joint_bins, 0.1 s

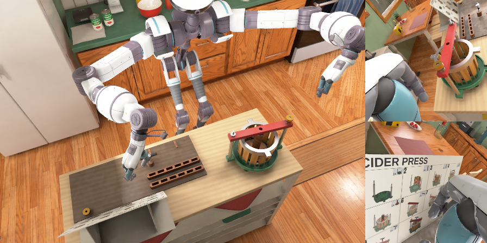R joints 126 65 -89 94 57 -94 82, 791 -531 237, 0 0 -100, 55 -83 0, 26, tips 25 26 133, 25 90 135, 9 54 93. L joints 130 57 -81 77 116 -81 -39, 793 366 357, 0 0 -100, -46 89 0, 23, tips 22 -28 153, 22 -88 155, 9 -54 92. Torso joints 422. Base. Camera 1396 -500 1252, -60 18 -78, 36 93 -6

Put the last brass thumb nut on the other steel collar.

128 130 126 120 126 129 127 57 128 128 128 128 128 128 128 128 128 128 128 128 128 128 128 128 48 128 128 128 128 128 128 128 128 128 128 128 128 128
